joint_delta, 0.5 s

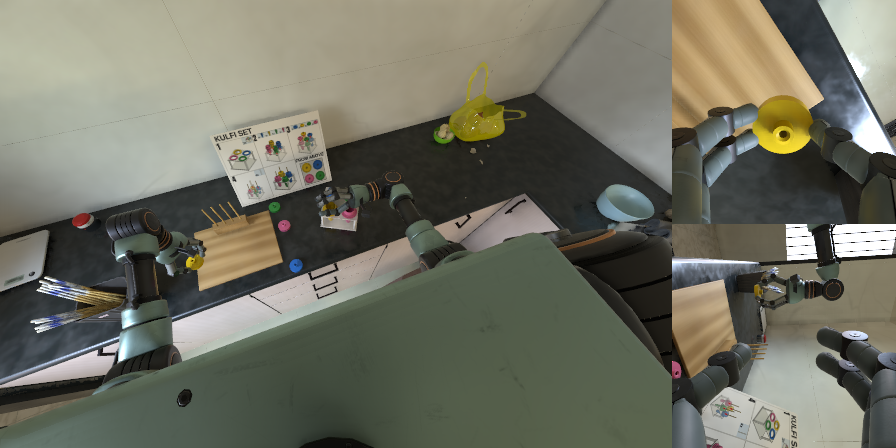R joints 14 13 66 99 -95 -100, 482 -108 251, 0 100 -4, 0 4 100, 52, tips 0 -35 146, 12 34 147, -12 34 147. L joints 14 14 90 14 -104 -38, 488 325 153, 0 1 -100, -79 61 1, 39, tips 0 29 145, 12 -28 146, -12 -28 146. Torso joints 939. Base. Head -20 61. Camera 115 -22 832, 45 -16 -88, -33 -94 0

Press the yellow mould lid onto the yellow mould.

R496492490515497489501t500500500i500500500m500500500 L505499497501500514485t500483494i500514496m500514496 B500500500
